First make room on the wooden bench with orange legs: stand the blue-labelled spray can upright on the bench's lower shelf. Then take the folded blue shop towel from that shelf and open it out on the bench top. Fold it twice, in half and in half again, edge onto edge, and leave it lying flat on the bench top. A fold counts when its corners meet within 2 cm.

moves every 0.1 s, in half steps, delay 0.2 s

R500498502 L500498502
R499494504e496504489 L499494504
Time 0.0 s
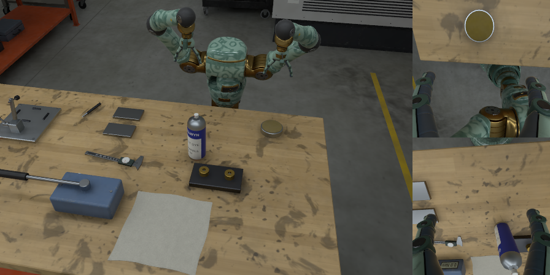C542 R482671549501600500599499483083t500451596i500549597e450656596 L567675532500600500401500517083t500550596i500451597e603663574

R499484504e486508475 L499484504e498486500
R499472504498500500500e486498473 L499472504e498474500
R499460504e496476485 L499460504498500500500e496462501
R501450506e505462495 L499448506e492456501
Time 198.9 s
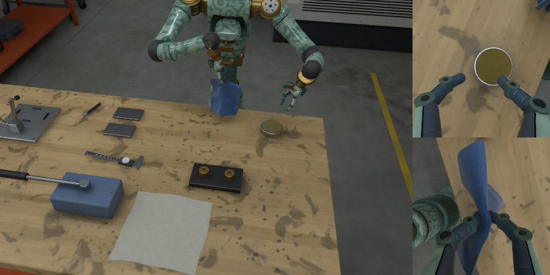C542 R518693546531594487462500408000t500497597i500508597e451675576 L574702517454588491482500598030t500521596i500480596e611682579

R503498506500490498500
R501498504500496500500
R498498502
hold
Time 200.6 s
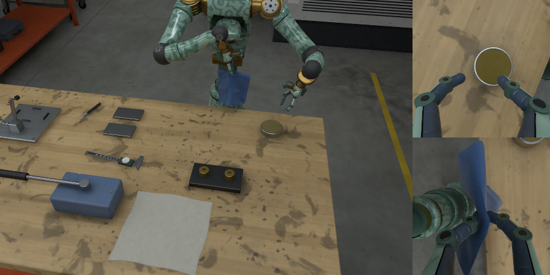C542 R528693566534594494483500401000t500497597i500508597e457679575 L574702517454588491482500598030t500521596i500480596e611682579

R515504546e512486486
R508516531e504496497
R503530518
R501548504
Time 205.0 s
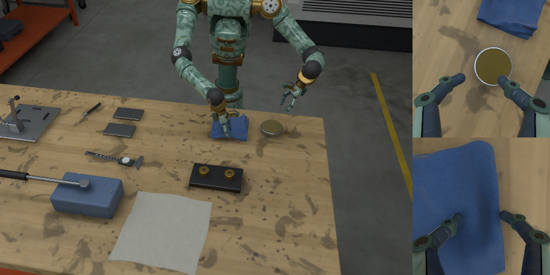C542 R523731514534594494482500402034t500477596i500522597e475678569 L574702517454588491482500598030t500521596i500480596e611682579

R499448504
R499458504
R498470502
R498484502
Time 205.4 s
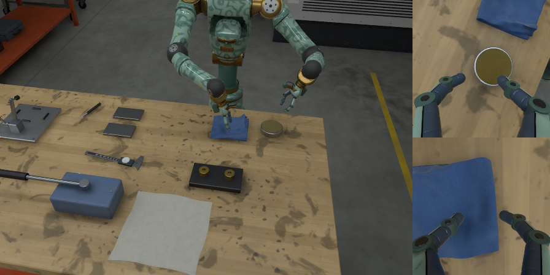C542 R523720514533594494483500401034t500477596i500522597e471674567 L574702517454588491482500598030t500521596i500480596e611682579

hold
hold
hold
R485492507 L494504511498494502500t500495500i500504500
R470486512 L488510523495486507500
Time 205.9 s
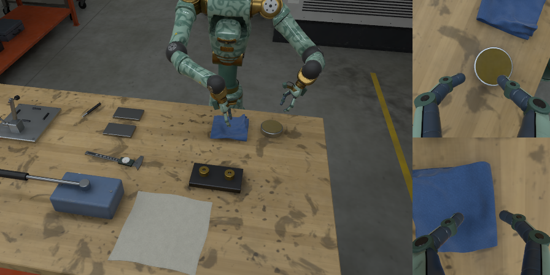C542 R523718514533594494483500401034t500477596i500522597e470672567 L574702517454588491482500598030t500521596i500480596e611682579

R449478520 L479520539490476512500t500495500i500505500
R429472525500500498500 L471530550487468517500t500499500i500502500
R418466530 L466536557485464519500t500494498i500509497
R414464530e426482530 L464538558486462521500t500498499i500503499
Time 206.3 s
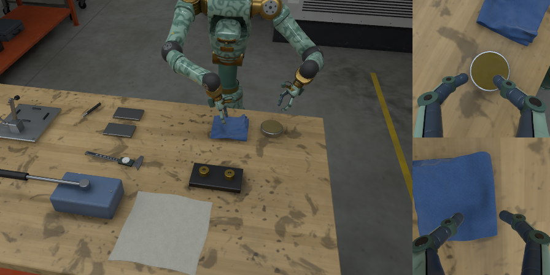C542 R517715516533594494483500401034t500477596i500522597e464672569 L571704521451585483472503596022t500516596i500483596e612686586

R414466532500504498500 L466538555486462521500t500493498i500510497e470550599
R415470536500508498500 L465538553485462519500t500502502i500497502
R416474542499512496500 L464536547487466517500i500497502
R417476546497516494500 L464536537489472516500t500504501
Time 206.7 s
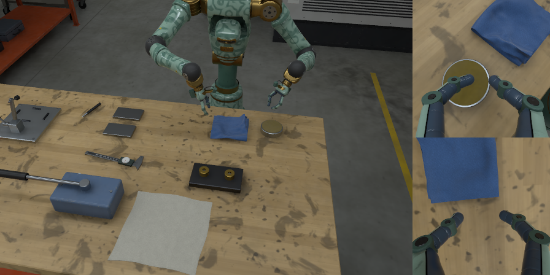C542 R499708522534594494482500402034t500478596i500522597e447669576 L564712532446574460446506584012t500512595i500489595e610695606

R417476546497518493500 L463536531490474514500t500502500
R419478548499520492500 L465536529490474514500
R420480550499520492500 L465534529490476514500
R420480550497520493500 L465534529490476512500
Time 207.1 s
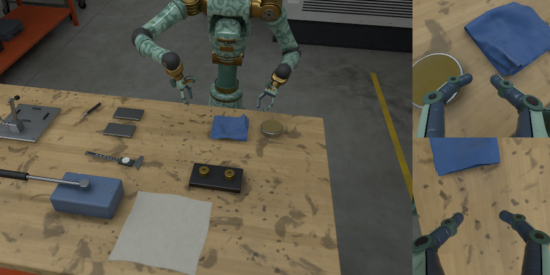C542 R484703529536593489473499404034t500478596i500522597e432667589 L557719539449565444430506571017t500514596i500487597e598702624

R423480547497520493500 L466534527492476512500
R431480543497518493500 L470532524492478512500
R449484532499514494500 L477524519494484509500
R468490522499508496500 L486514513495490505500
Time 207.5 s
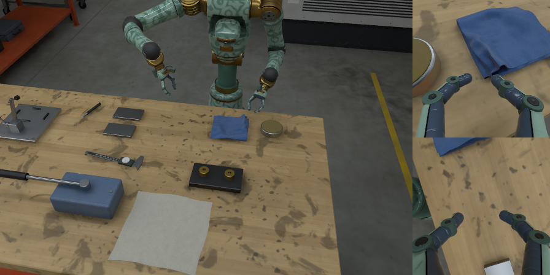C542 R466699539540590481459499409034t500478596i500522597e421662607 L549727545455556430417503556018t500515596i500486597e583705637

R486494511 L495506505
R497496505500502500500
R502498502 L502500502
hold
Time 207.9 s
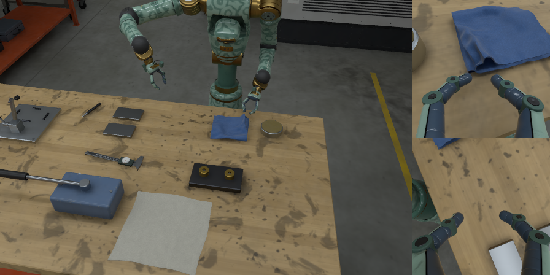C542 R455696545541588477451500413034t500478596i500522597e418657615 L545731548460550424412500547018t500515596i500486597e576704642

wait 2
R504498501 L504500501
R506498501 L506500499
R506498501
hold
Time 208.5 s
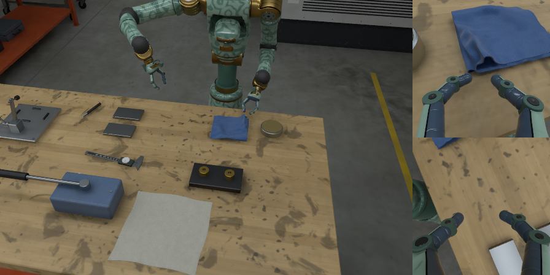C542 R455696545541588477450500413034t500478596i500522597e418657615 L545732548460550424412500547018t500515596i500486597e576704642

hold
L500502498500498502500
L499504492
L495506485
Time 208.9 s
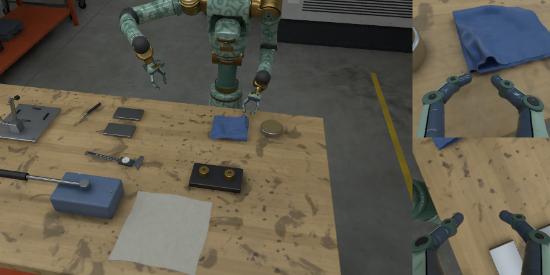C542 R456696545541588477450500413034t500478596i500522597e418658615 L545732548460550424412501547018t500515596i500486597e576704642

L492506481
L494504481
L497500484
L499498486
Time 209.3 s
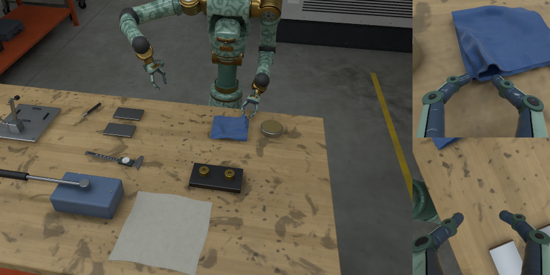C542 R456696545541588477450500413034t500478596i500522597e418658615 L544733544460550423411500546018t500515596i500486597e574706639

L502496487
L502494491
L501494496
hold
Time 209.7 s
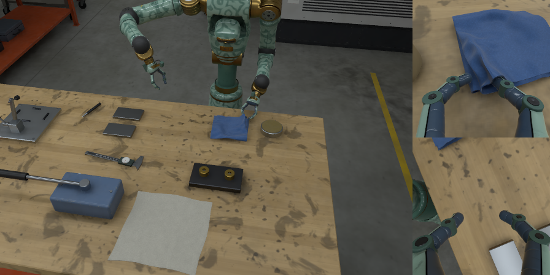C542 R456696545541588477450500413034t500478596i500522597e418658615 L543733541460550423411500546018t500515596i500486597e573707636

hold
L502498502
hold
Lt500495500i500505500
hold
Lt500495500i500505500
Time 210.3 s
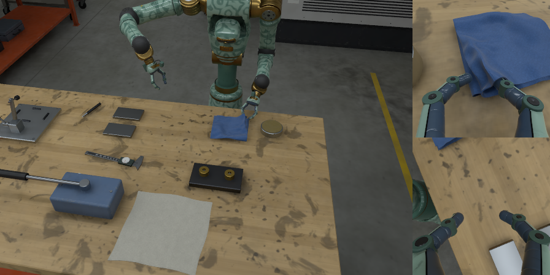C542 R456696545541588477450500413034t500478596i500522597e418658615 L543732540460550423411500546018t500515596i500486597e573707635

Lt500495500i500505500
Lt500495500i500505500
Lt500495500i500505500
Lt500495500i500506500
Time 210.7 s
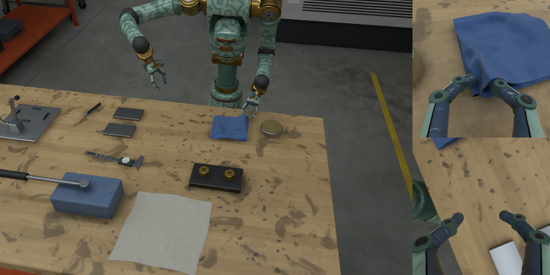C542 R456696545541588477450500413034t500478596i500522597e418658615 L543732540460550423411500546007t500509596i500491597e573707635

Lt500495500i500506500
Lt500494499i500507499
Lt500492499i500509499
Lt500494497i500509496
Lt500489494i500517491
Lt500483491i500524486
Lt500482491i500524486
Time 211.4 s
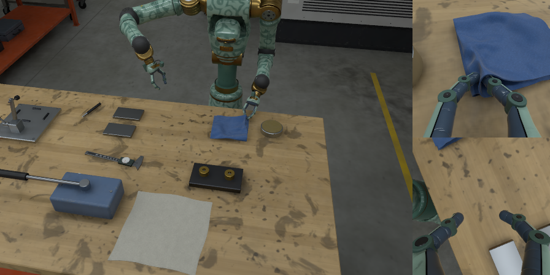C542 R456696545541588477450500413034t500478596i500522597e418658615 L543732540460550423411500546000t500505599i500494599e573707635

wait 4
L504500501
L506504501
L508506500
L508508500
L508506500
L506504501
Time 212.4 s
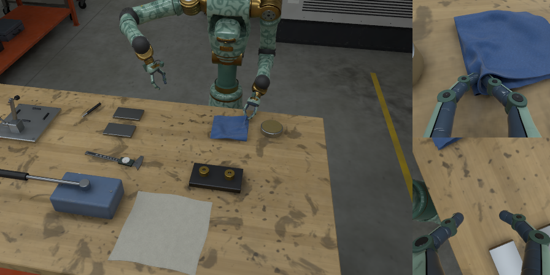C542 R456696545541588477450500413034t500478596i500522597e418658615 L544733540460550423411500546000t500505598i500494599e574707635

hold
hold
hold
hold
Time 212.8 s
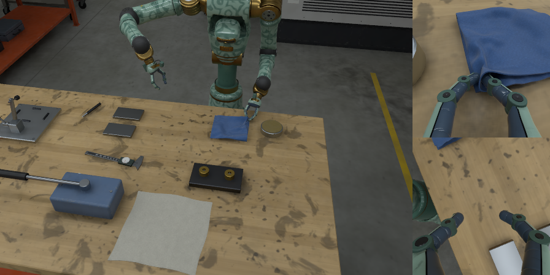C542 R456696545541588477450500413034t500478596i500522597e418658615 L545734540460550423411500546000t500505598i500494599e575707634

hold
Lt500483491i500524486
Lt500488493i500518490
Lt500497496i500506495
Lt500504498i500497498
Lt500505498i500496498
Li500495499
Li500497500
Li500499500
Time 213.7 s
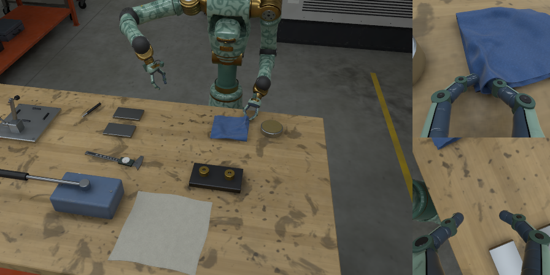C542 R456696545541588477450500413034t500478596i500522597e418658615 L545734540460550423411500546005t500509596i500492597e575707634

Lt500500501
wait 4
L503500506498502500500
L504498511
L503496518
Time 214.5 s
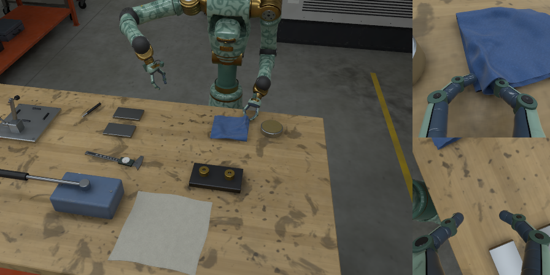C542 R456696545541588477450500413034t500478596i500522597e418658615 L545734540460550423411500546009t500510597i500491597e575707634

L504494522
L504492524
L506488523
L506488521
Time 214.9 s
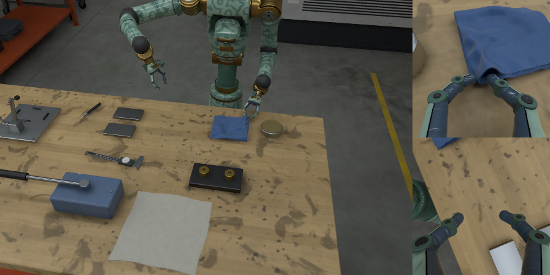C542 R456696545541588477450500413034t500478596i500522597e418657615 L545733544459550423412500547009t500510597i500491597e576706637

L505490515
L503494507
L503498504
hold
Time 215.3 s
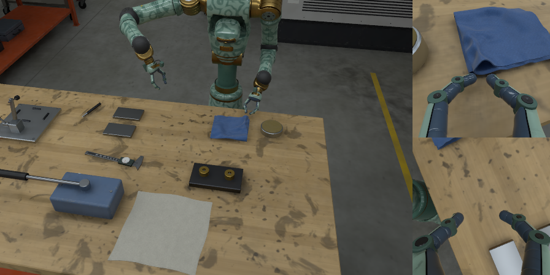C542 R456696545541588477450500413034t500478596i500522597e418658615 L546731547459550423412500547009t500510597i500491597e577704641

hold
L494492499506504497500
L483486497513506492500
L476482492520508488500
L471484487524510485500
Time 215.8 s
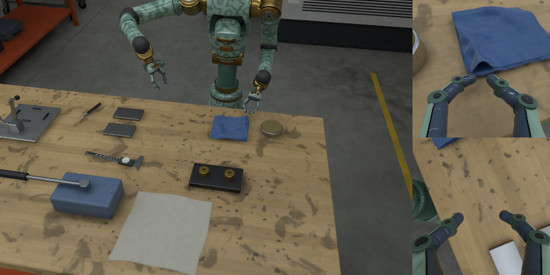C542 R456696545541588477450500413034t500478596i500522597e418658615 L545731547459551425412500548009t500510597i500491597e576704641

L472492483522510488500
L476500482518510488500
L487508484513508492500
L496514489507504497500
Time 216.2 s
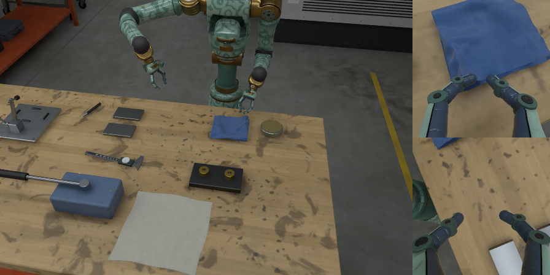C542 R456696545541588477450500413034t500478596i500522597e418658615 L538729544460567438416500555009t500510597i500491597e570708633

L505520495504502499500
L512520498
L516514497
L516510497
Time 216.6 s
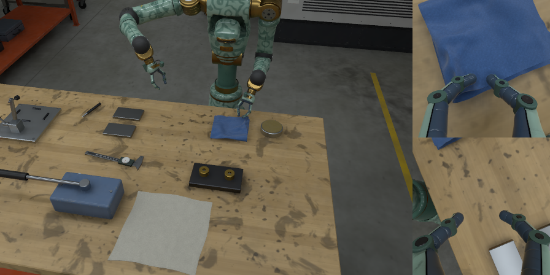C542 R456696545541588477450500413034t500478596i500522597e418657615 L538732542460572443418500557009t500510597i500491597e569710627

L518506499
L518502499
L514504499
L512506500
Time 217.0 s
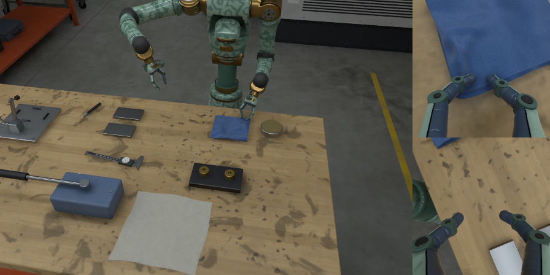C542 R456696545541588477450500413034t500478596i500522597e418657615 L541734541460572443418500557009t500510597i500491597e571710627

L508506500
L506506501
Lt500499499
hold
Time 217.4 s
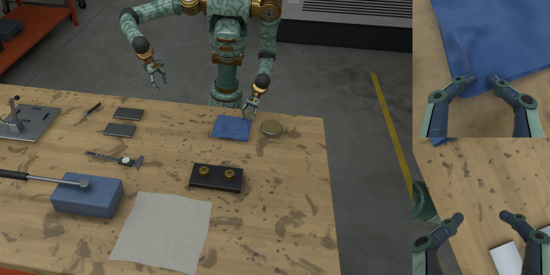C542 R456696545541588477450500413034t500478596i500522597e418657615 L542735541460571443418500557008t500510597i500491596e573710627

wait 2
L502498502502500498500i500498501
L503490504
L503478507
L506470511
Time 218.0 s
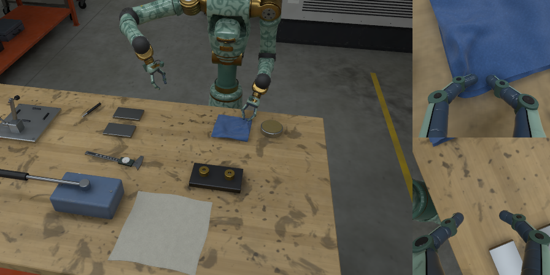C542 R456696545541588477450500413034t500478596i500522597e418658615 L543735541460572443418500557007t500510596i500492596e573710627

L510466519
L511466526i500501500
L511472526
L510480519
